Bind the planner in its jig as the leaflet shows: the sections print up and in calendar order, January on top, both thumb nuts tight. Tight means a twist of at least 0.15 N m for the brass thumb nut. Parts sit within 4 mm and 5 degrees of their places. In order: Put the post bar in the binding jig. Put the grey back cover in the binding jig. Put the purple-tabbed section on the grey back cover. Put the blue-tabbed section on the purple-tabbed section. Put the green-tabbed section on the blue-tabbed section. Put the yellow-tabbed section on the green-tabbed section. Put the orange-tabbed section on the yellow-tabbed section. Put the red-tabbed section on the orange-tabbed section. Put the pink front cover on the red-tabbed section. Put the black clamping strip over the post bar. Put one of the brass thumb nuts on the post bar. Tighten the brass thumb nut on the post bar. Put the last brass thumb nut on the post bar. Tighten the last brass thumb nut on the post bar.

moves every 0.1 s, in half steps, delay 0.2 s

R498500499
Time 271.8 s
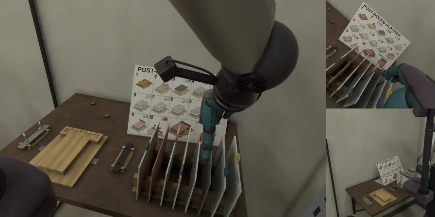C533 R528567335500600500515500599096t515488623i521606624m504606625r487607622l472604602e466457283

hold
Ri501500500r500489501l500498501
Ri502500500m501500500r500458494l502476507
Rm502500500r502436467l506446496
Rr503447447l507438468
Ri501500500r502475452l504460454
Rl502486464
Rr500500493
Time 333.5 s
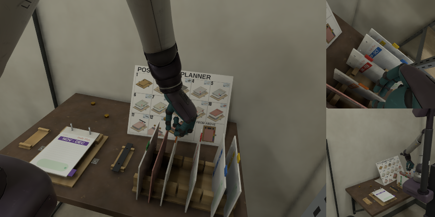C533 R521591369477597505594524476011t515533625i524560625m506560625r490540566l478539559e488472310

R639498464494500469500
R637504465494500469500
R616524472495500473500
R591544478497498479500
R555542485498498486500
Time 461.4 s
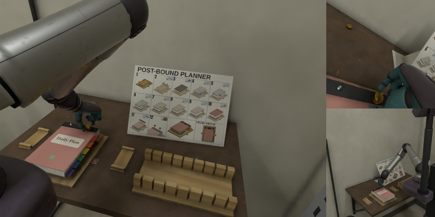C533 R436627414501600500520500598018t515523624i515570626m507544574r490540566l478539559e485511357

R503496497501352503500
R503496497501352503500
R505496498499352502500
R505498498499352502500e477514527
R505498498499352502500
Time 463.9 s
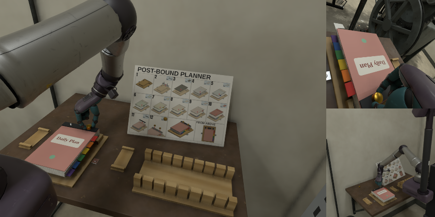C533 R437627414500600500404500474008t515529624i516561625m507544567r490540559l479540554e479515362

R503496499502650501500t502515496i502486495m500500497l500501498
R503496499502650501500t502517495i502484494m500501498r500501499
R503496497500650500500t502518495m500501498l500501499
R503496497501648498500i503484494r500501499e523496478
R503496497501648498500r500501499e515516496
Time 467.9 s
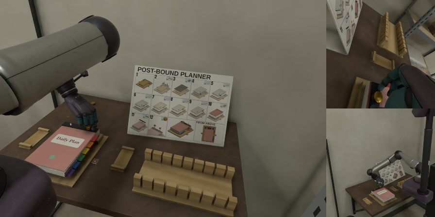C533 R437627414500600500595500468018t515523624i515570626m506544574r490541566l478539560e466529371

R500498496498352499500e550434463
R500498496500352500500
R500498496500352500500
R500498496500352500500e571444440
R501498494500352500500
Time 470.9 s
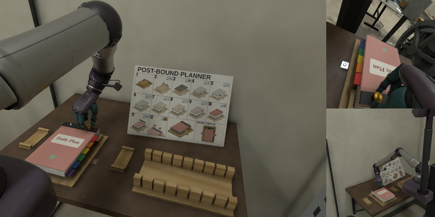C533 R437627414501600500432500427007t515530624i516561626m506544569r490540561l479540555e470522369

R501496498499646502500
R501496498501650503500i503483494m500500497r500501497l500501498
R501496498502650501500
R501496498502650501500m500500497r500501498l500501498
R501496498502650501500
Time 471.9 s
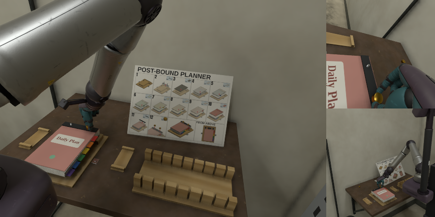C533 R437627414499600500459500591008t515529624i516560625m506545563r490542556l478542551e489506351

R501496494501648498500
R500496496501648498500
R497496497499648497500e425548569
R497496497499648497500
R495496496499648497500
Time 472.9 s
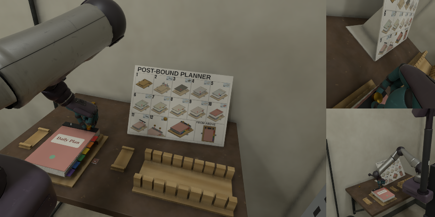C533 R437627414500600501600500500008t515530624i516560626m506545563r490542556l478542551e469524370

R496498498500648500500
R497496497499648502500e499568506
R499496497499648502500
R499496497499640502500t503513496i502487495r500501500
R500498500500604500500t501504499i501495499
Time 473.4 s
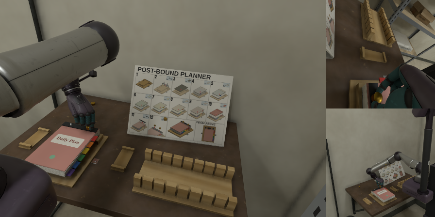C533 R437627414501600500554500416008t515530624i516561626m506545563r490542556l478542551e466537372

Rt500499500i500501500r500499500
R501496498t499497500i499503500r500499500
Rt499495500i499504500
Rt499492500i499508499m500498503r500499504l500498504
Rt500496500m500499503l500499503
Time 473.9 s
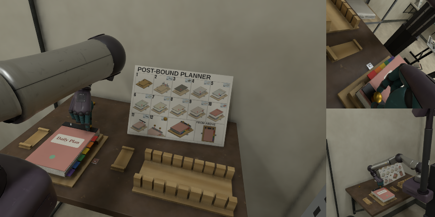C533 R437627414501600500511500401014t515526624i515565626m506545563r490542556l478542551e469541371

Ri500504499m500499507r500499507l501498506
R501500498500494500500m500499507
R501500498500456500500t500501500i500499500m500500507r500499503l500500503
R501500498500412500500m500500505r500500502l500500502
R499498497500376500500m500500502r500500502l500500502
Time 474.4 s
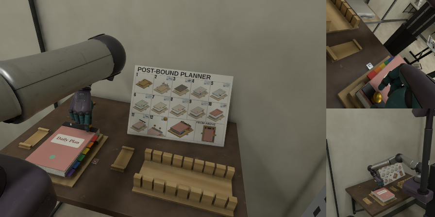C533 R437627414501600500516500401018t515523624i515570625m506543571r490540563l479539557e469540371

R499498497500360500500m500500501
R501496498498354499500r500500502
R501498498498352499500
R502498496499352497500e517438486
R502498496501352498500
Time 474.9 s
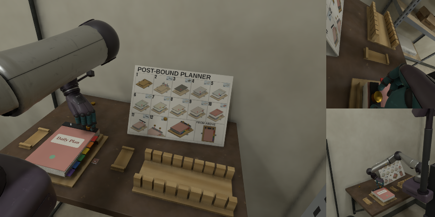C533 R437627414500600500587500450018t515524624i515570625m507543574r490540566l478539559e465531372

R500498496500352500500
R500496496500352500500e550434463
R500498496500352500500
R500498496500352500500e565442448
R500498496500352500500
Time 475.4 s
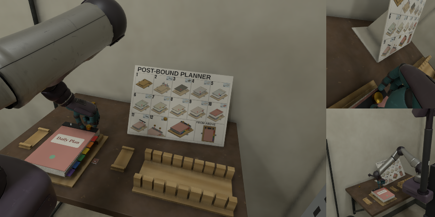C533 R437627414500600500589500546018t515524624i515570625m507543574r491540566l478539559e473518366

R500498496500352500500e574450435
R501498494502352501500
R501498494502352501500
R502498495502350501500
R502498496500350500500
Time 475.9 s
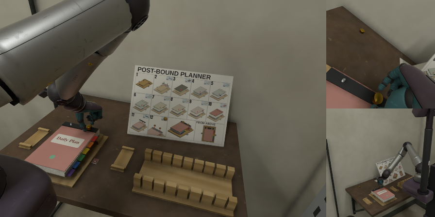C533 R436627414500600500510500600018t515524624i515570625m507543574r490540566l478539559e485508355

R503498497499352502500
R505498498499352502500e504508502
R506498496499352502500
R505498498499352502500
R504498500499352502500
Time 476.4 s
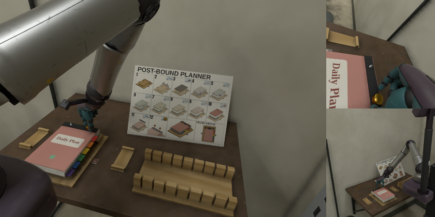C533 R436627413500600500415500553018t515524624i515570625m507543574r490540566l478539559e488506352

R504498500497352501500
R504498500498352499500
R504498502498352499500t500505500i500496500
R501498503498354499500
R501496503498360499500i500496500
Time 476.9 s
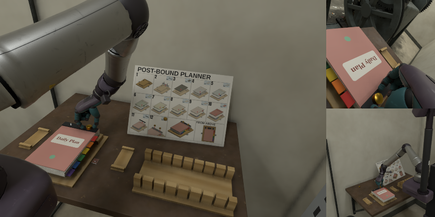C533 R437627413500600501406500466017t515524624i515570625m507543574r490540566l478539559e480517362

R498496504498398499500t500504500i500496500
R499496502498440499500t500504500i500496500
Rt500499500i500496500
R498498499i500495500
Rt500502500i500499500
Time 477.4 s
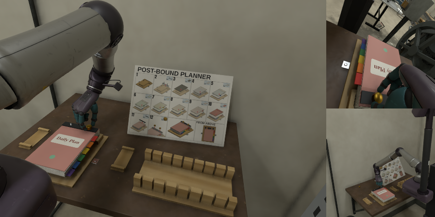C533 R437627413500600500445500416009t515529625i515564625m507543574r490540566l478539559e468523370

Rt500509498i501494498m500500499r500500499
Rt500512497i501492497m500500497r500500497l501500497
Rt500509498i501493498
R498498499500524500500t500509498i501492498m500500497r500500497
R498498499500566500500m500500497r500500497l500500498
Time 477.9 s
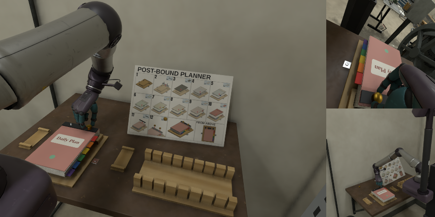C533 R437627413500600500446500416008t516530624i515562625m507543572r491540564l479539557e467524370

R501498498502608501500t500510498i501491498m500500497l500500498
R501498498501634503500m500500497r499500497l500501498e582452445
R501498498501646503500t501509498i501493498m500500497r499500497l501501498
R501498498499648502500t502510497i502491497m500500497l500501498
R501498498499650502500t502513497i502490497m500500497r500501497l500501498
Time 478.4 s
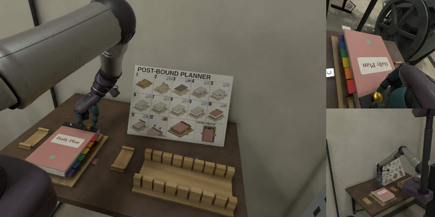C533 R437627414500600500403500474008t515530625i515562625m507544567r490540559l479540554e479517363

R501498498500648500500t502511497i501492497m500500497l500501498
R502498496502650501500t502513496i501491497m500501498
R502498496502648501500t503515496i501489497r500501499l500501499
R502498496502650501500t503517495i502488496m500501499
R502498496501648498500t503518494i502486495r500502499e505498494
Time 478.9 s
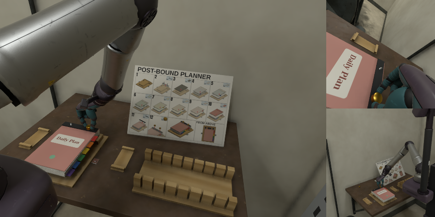C533 R437627414499600499426500568008t514530624i516561625m507544563r490541557l478542551e488506352

R502498496501648498500t503519494i502485494
R502498496501648498500t504519494
R501498494501648498500
R500498496501648498500
R500498496499648497500e429546569
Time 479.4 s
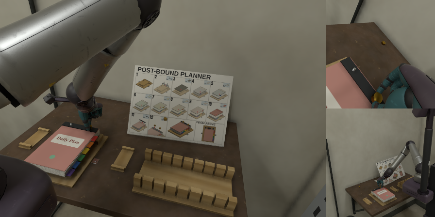C533 R437627414498600500517500598008t515530624i515561625m507545563r490543556l478542551e487509354

R497498497499648497500
R497498497499648497500
R497498497499648497500e430566556
R497498497499648497500
R497498497498648499500
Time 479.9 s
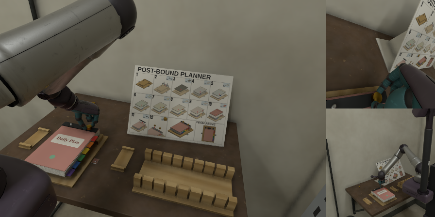C533 R437627414500600501592500539008t515530624i515561625m507545563r490543556l478542551e474518366

R496498498498648499500
R496498498498650499500
R496498498500650500500e477570516
R498498499499648502500
R498498499499648502500
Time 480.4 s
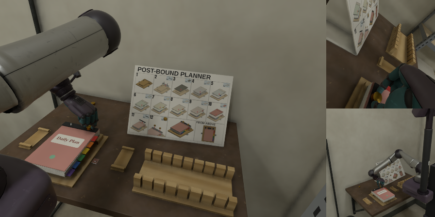C533 R437627414501600501588500452007t515531624i515562625m507545563r490543556l478542551e466531372

R499498497499648502500
R501498498500624500500t501509498i501492498
R501498498500582500500t499500500i500499500
Rt500498500i500502500
Rt500496500i500504500
